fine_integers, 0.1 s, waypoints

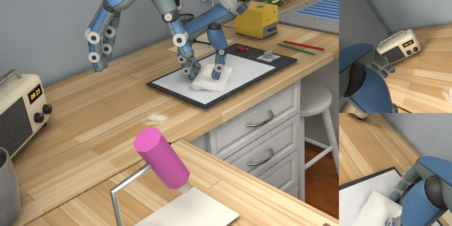R 684 -277 798, 2 0 -100, 96 -28 2, 47, tips 26 39 198, 37 111 200, 7 112 200, -22 112 194. L 792 80 1011, 0 0 -100, -100 0 0, 154, tips 27 17 196, 37 -167 198, 7 -168 200, -22 -169 194. Camera 619 1021 1368, 13 -87 -47, -99 -8 -11
68385,-27723,79831,25011,18858,246,4699,2584,3868,19765,3719,11120,19992,698,11194,19961,-2228,11199,19399,79240,7979,101111,22187,-22210,-28,15360,2650,1735,19637,3709,-16720,19844,705,-16782,19952,-2203,-16861,19365

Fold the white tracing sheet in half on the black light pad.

68075,-27742,79431,24830,18574,632,4507,2760,3938,19774,3720,11051,19984,698,11017,19955,-2239,11369,19412,79166,8013,101099,22200,-22214,-11,15360,2649,1732,19638,3709,-16715,19846,705,-16777,19953,-2203,-16859,19365
